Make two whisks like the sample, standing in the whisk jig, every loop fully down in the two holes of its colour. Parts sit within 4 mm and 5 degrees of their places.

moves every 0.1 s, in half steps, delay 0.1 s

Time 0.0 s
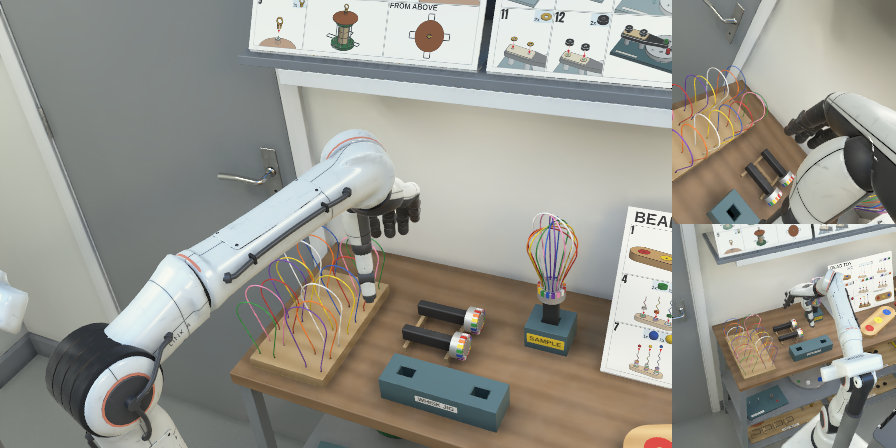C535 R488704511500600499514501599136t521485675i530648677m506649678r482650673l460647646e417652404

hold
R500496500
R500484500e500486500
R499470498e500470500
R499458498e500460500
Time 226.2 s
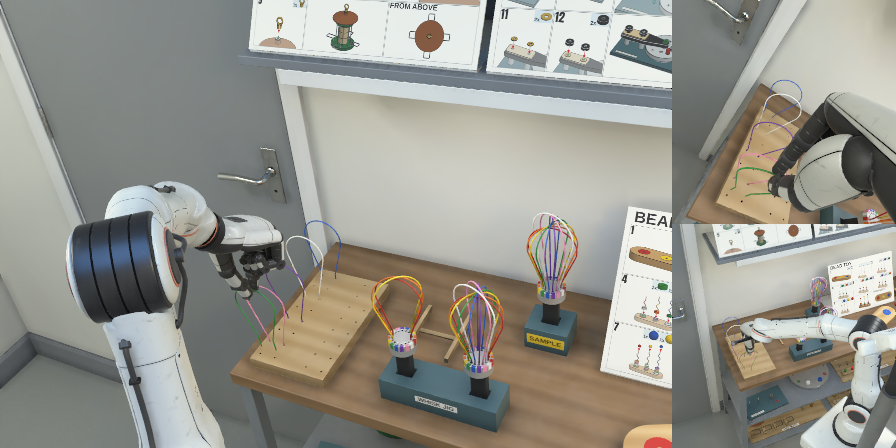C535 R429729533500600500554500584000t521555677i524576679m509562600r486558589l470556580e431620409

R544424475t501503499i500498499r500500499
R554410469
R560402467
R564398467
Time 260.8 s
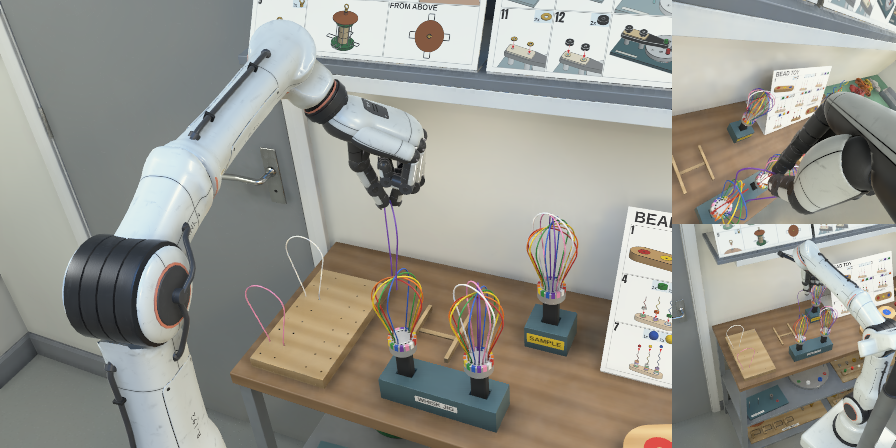C535 R497674508496600503599504510000t522556676i524575679m509562597r486558586l469557578e435619399

R494564499500520500500
R496570500500526500500
R494572499500528500500
R494566499500526500500
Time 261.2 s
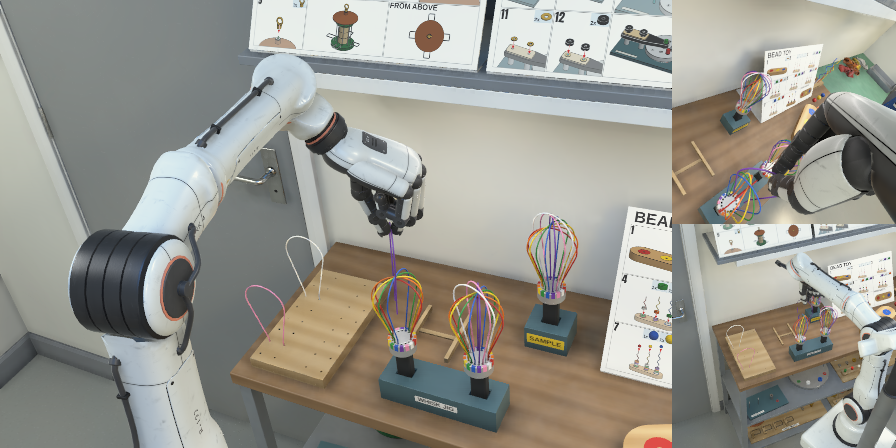C535 R496688507496600504600504494000t522556676i524575679m509562597r486558586l469557578e435619402

R496554498500516500500
R499542498498506501500
R499528498
R499516498500500500500
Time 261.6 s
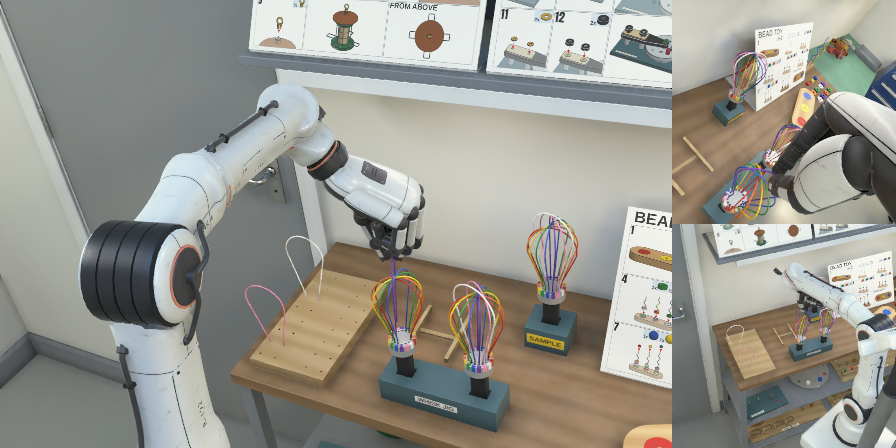C535 R495700507496600504599504484000t522556676i524575679m509562597r486558586l469557578e436619406

R499508498
hold
hold
hold
R501498497
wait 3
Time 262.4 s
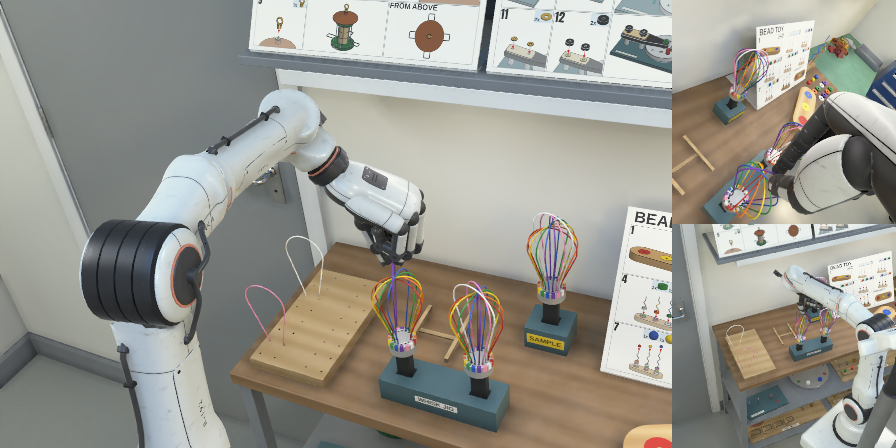C535 R495701507496600504599504484000t522556676i524575679m509562597r486558586l469557578e437619406

Rt501503499i500495498
hold
hold
hold
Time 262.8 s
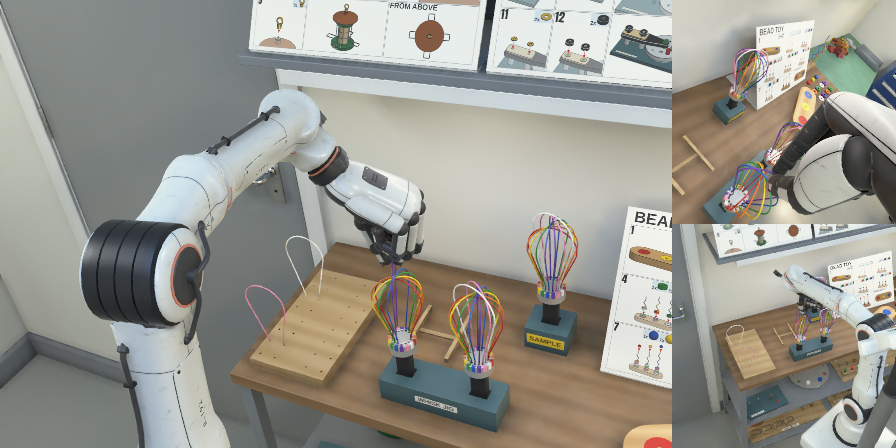C535 R495701507496600504599504484000t522555676i523574678m509562597r486558586l469557578e437619406

hold
R499498498499500498500
R499498498498500497500
R497500499500498496500
